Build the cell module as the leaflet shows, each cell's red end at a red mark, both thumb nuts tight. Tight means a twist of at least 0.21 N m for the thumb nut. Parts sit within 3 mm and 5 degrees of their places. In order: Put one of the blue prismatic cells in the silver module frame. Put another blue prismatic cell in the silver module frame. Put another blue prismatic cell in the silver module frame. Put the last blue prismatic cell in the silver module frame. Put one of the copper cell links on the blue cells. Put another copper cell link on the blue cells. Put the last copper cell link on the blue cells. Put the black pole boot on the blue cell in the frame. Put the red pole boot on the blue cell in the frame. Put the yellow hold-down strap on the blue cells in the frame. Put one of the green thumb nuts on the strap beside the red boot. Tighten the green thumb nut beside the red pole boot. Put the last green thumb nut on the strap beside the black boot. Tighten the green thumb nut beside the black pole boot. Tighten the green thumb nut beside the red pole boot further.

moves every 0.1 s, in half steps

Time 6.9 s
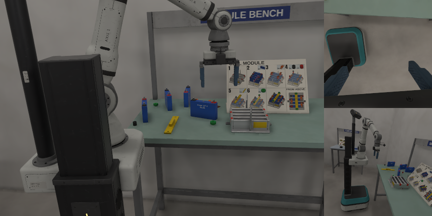C518 R549563507500600500600500495110e469463487

hold
B500500498
B500500493
B500500486
B500500475
R501500498 B500500466
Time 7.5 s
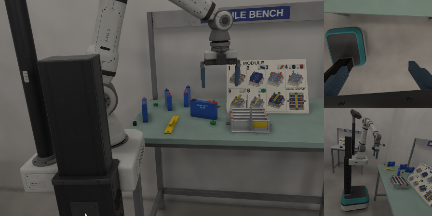C518 R550563505500600500600500493110e469463486

B500500457
B500500448
B500500439
B501500429
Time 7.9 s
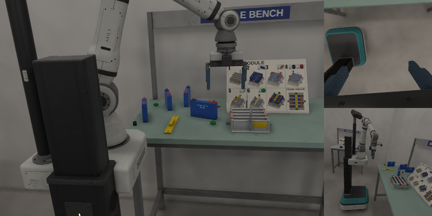C518 R553563494500600500599500483110e471463483

R499500497 B501500420
B501501411
B500501405
B501501398
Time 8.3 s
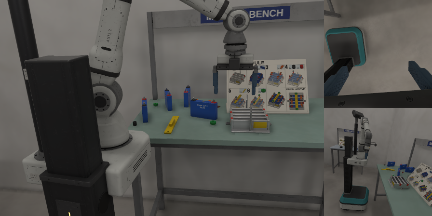C518 R556563475500600500594500467110e474463479

B500502392
R501500498500502500500 B499502386
B500501382
B502499379
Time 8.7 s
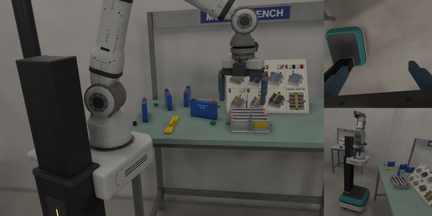C518 R555563449500600500584500446110e477463471

B500503380
B499505380
B503499383
B503501383
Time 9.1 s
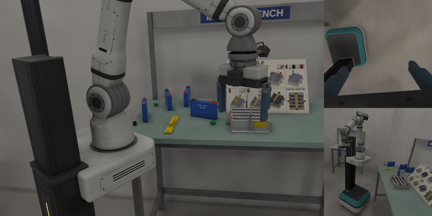C518 R547563418500600500566500425110e477463461

B500507392
B501504390
B504501391
B500506397
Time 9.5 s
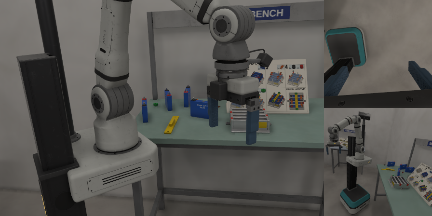C518 R534564392500600500545500411110e475463451

B499509402
B503503411
R516508494 B503504412
B502509420
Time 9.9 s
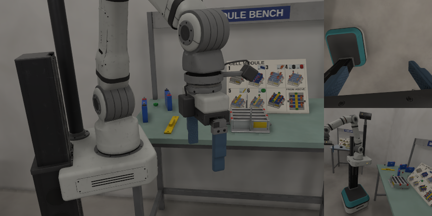C518 R515564372499600501524501403110e471463444

B503508422
B504505426
B503508430
B502510438
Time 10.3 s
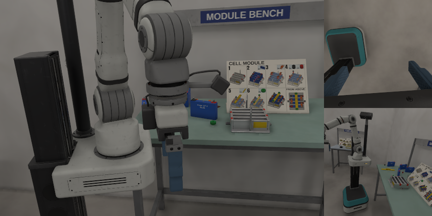C518 R497564362500600501507501400110e466463440

B504507447
R508504496 B504507451
R508504496502498501500 B503509460
B503508466
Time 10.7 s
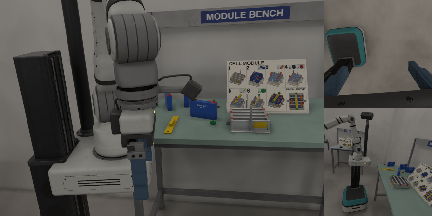C518 R487563358500600501498501400110e464463438

B504508473
hold
B508509487
R497498505 B518508491
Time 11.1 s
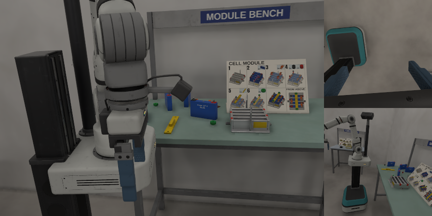C518 R484563357500600501495501400110e465463437

B527508491
B536507486
B543506484
B547505482
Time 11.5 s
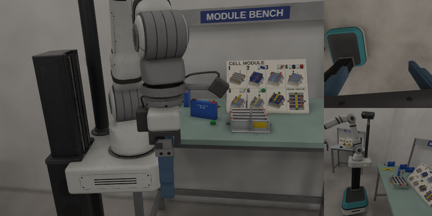C518 R501563357500600501496501400110e480463437

B548504482
B547504482
B543503482
B536503482
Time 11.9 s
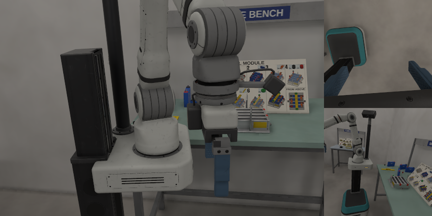C518 R521563357500600501496501400110e499463436

B527502482
B517502482
B507502484
B502502492
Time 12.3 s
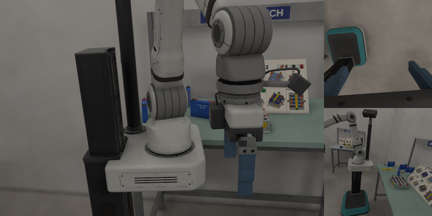C518 R527563356500600501495501400110e506463436

B502501503
B502501515
R503500499 B503501528
R500500500 B504501542
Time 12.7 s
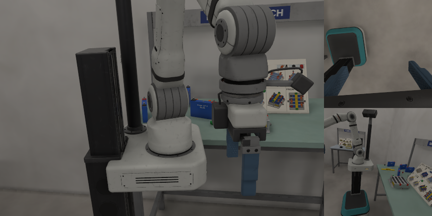C518 R530563357500600501497501400110e508463436

B504501553
B505501562
R500500500 B506501570
B507501578
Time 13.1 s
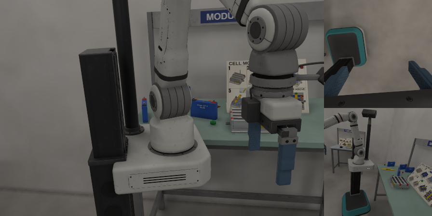C518 R545563363500600501509501400110e514463440

B507500585
B507500592
R498500499 B508501599
B509501605
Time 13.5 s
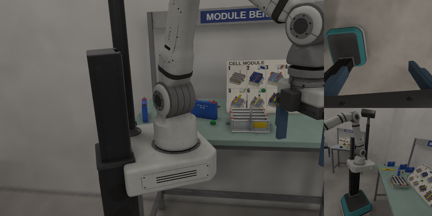C518 R566563377500600501527501404110e521463446

B507499610
R499502494500498500500 B508501616
B510504618
B510502615
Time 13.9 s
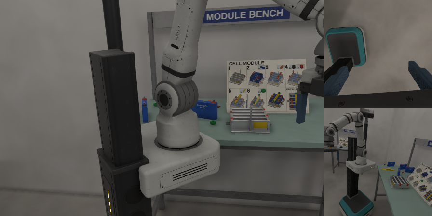C518 R589563401500600501551501414110e529463457

B506497610
B510502606
B512506600
R500494522 B508499593
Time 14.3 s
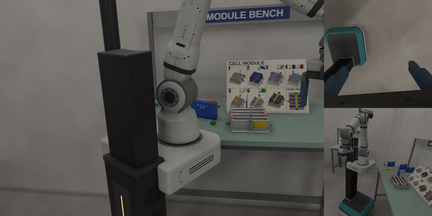C518 R607563433499600499572500431110e533463468

B508499596
B510505587
B509503584
B507499582
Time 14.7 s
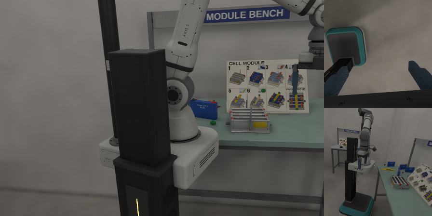C518 R615563463500600499587500450110e535463479

B508503579
B507505573
R494496513 B504501567
B504502565
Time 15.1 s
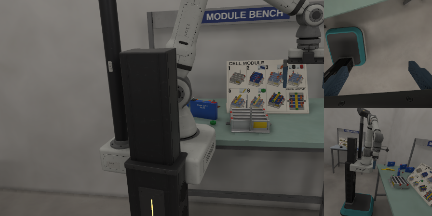C518 R617563485500600499594500467110e535463487

B506505554
B504503546
B502501538
R506504487502502501500 B502503531
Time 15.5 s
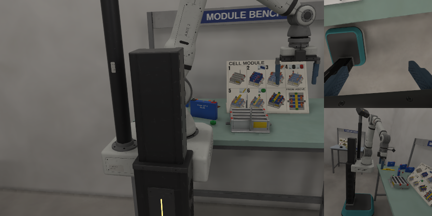C518 R616563499499600500598500478110e534463493

R496500502 B501504524
R497498505 B500503517
R506500492
hold
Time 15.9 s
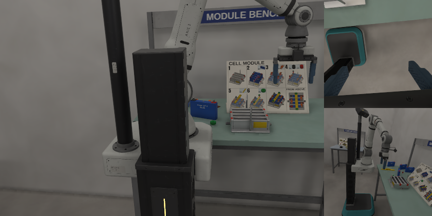C518 R616563503499600500598501481110e533463495

hold
hold
hold
hold
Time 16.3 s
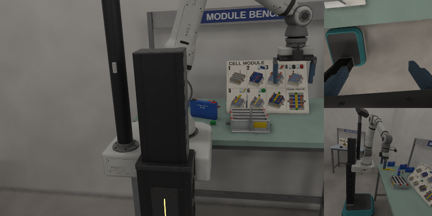C518 R615563503499600500598501481110e533463495

hold
hold
hold
R486498510500500500460 B500500500
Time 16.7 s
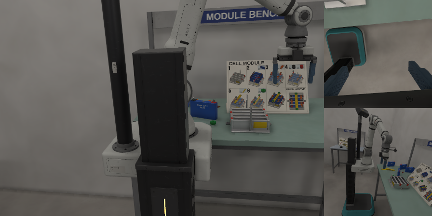C518 R615563503499600500598501481110e533463495

R467498523500498500460
R441506544500496500460
R419516561500496500460
R406520569500496500460
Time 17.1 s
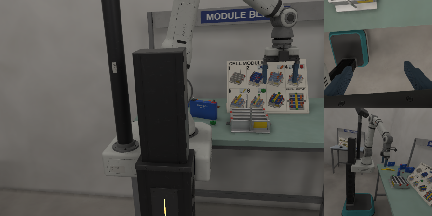C518 R604565512500600500599500483089e525461496

R400522572500496500461
R399524573502494501500
R400526575502494501500
R400526575502496501500
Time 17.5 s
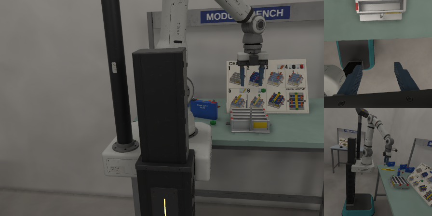C518 R582570528500600499599500487053e513460495

R399526576502496501500
R399526576502494501500
R399526576
R401526577502496501500
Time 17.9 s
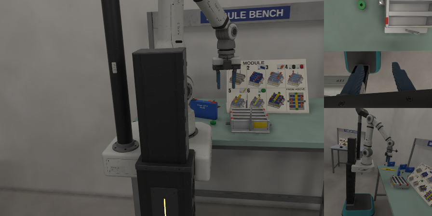C518 R560576544500600499599500490050e509459494

R400526575502494501500
R400526575501494503500
R400526575501494503500
R399524576
